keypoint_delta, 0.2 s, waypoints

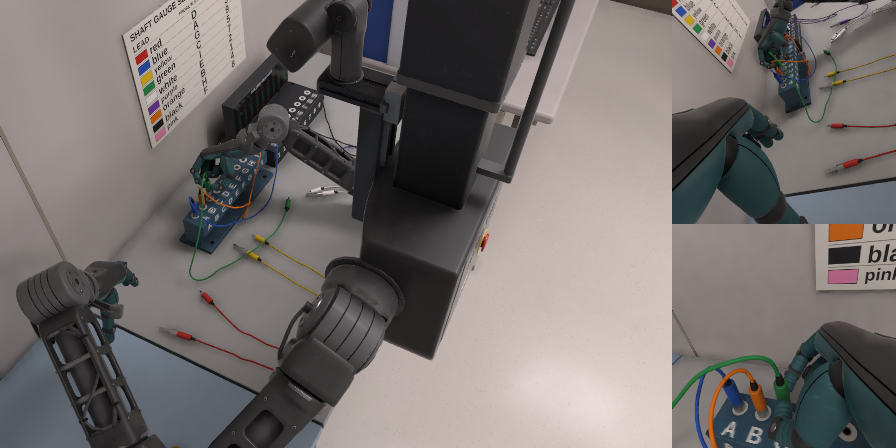R -265 1031 984, -28 76 -58, -91 -1 42, 2, tips 17 34 107, 20 57 108, 6 44 63, -10 43 56. L -349 922 589, 0 100 0, -10 0 -100, 96, tips 15 12 123, 21 -106 124, 4 -106 125, -13 -107 122. Base. Camera 1148, 3 76 65, 100 -3 0

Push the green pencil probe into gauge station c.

R500499500496500502505500498t501509496i501491495m500500500r500500500 L500500500 B500500500
